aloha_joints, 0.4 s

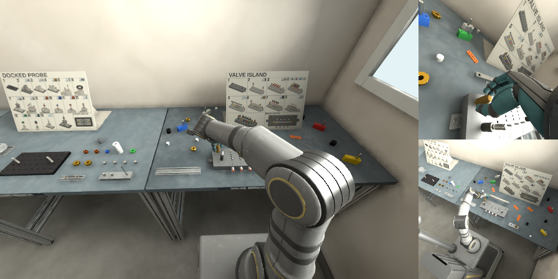R joints 4 9 31 107 -46 55 85, 483 106 60, -1 0 -100, 82 -57 -1, 27, tips 13 20 105, 18 59 105, 3 59 106. Torso joints 425. Base. Camera 21 156 552, 72 -2 -69, -3 -100 0
[0.067, 0.159, 0.543, 1.875, -0.800, 0.957, 1.485, 0.33, 0.013, 0.020, 0.105, 0.018, 0.059, 0.105, 0.003, 0.059, 0.106, 0.425, 0.000, 0.000, 0.000]

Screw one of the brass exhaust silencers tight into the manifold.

[0.276, 0.014, 0.501, 2.023, -0.045, 0.472, 0.059, 0.33, 0.013, 0.019, 0.105, 0.018, 0.058, 0.105, 0.003, 0.059, 0.106, 0.425, 0.000, 0.000, 0.000]
